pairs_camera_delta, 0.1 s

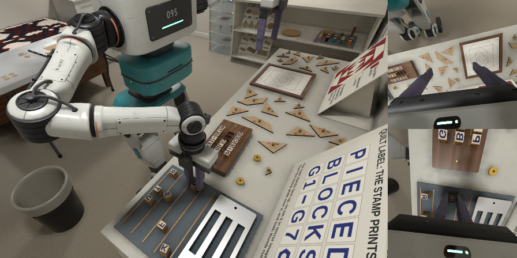R 3 167 673, 4 74 67, 82 36 -44, 23. L 299 -359 896, 4 74 67, 63 -54 56, 128. Base. Camera 1387, -4 -74 -67

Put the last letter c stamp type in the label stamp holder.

R: position x=+0 y=+0 z=+0 grip=-13
